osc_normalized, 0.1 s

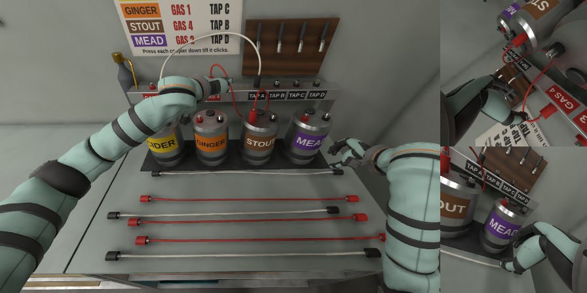R 526 -346 162, 29 19 -94, 92 -34 21, 34, tips 13 16 105, 17 63 106, 3 63 105. L 711 -3 313, 97 13 -22, -13 99 0, 34, tips 13 -16 105, 18 -63 105, 4 -63 105. Base. Head 0 32. Camera 216 -20 532, 70 1 -71, 0 -100 -2

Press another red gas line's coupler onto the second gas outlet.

[-0.006, -0.010, -0.008, -0.017, 0.011, 0.012, 0.15, 0.000, 0.000, 0.000, 0.000, 0.000, 0.000, 0.000, 0.000, 0.000, -0.066, 0.002, 0.011, -0.011, 0.011, 0.020, 0.13, 0.000, 0.000, 0.000, 0.000, 0.000, 0.000, 0.000, 0.000, 0.000, 0.000, 0.000, 0.000, 0.000, 0.000]
